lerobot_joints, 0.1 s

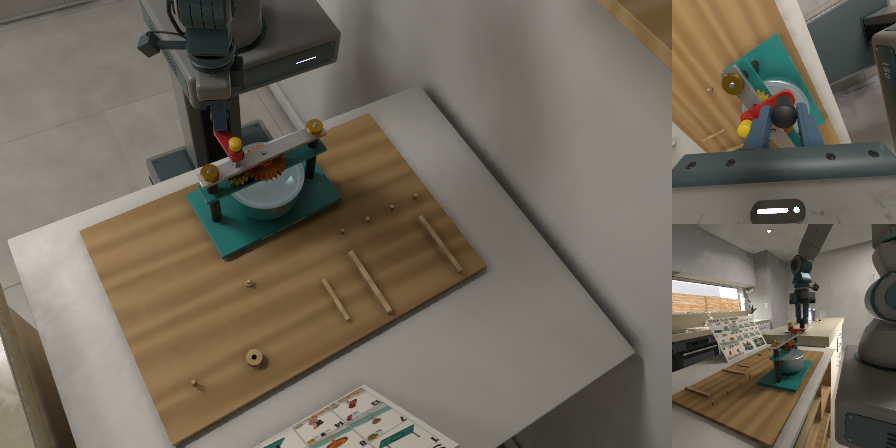R joints -4 1 -30 135 1 43 86, 348 -137 242, 3 0 -100, -92 39 -3, 28. Torso joints 579. Base. Camera 927 -333 954, -38 33 -87, 50 86 11
{"j1.pos": -4.4, "j2.pos": 0.7, "j3.pos": -30.4, "j4.pos": 135.0, "j5.pos": 1.4, "j6.pos": 43.0, "j7.pos": 85.7, "grip.pos": 26, "t1.pos": 579.0, "forward.pos": 0.0, "left.pos": 0.0, "turn_left.pos": 0.0}

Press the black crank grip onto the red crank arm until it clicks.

{"j1.pos": -4.3, "j2.pos": 1.2, "j3.pos": -30.4, "j4.pos": 135.4, "j5.pos": 1.8, "j6.pos": 42.3, "j7.pos": 85.3, "grip.pos": 0, "t1.pos": 579.0, "forward.pos": 0.0, "left.pos": 0.0, "turn_left.pos": 0.0}
